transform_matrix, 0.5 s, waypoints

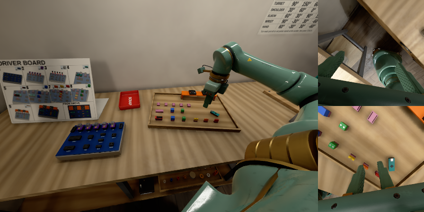R 353 -477 99, 2 2 -100, 16 -99 -2, 28. L 451 359 237, 0 0 -100, 0 -100 0, 110. Base. Head -38 40. Camera 181 -52 413, 61 -47 -64, -61 -79 0
right matrix: 0.987 0.157 0.018 0.353 0.157 -0.987 0.019 -0.477 0.020 -0.016 -1.000 0.099; gripper: 0.028
left matrix: 1.000 0.001 -0.001 0.451 0.001 -1.000 -0.001 0.359 -0.001 0.001 -1.000 0.237; gripper: 0.110
base: 0.000 0.000 0.000
head: -0.657 0.696

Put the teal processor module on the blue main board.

right matrix: 0.998 0.067 -0.001 0.323 0.067 -0.998 -0.001 -0.537 -0.001 0.001 -1.000 0.050
left matrix: 1.000 0.001 0.000 0.452 0.001 -1.000 0.000 0.359 0.000 0.000 -1.000 0.237
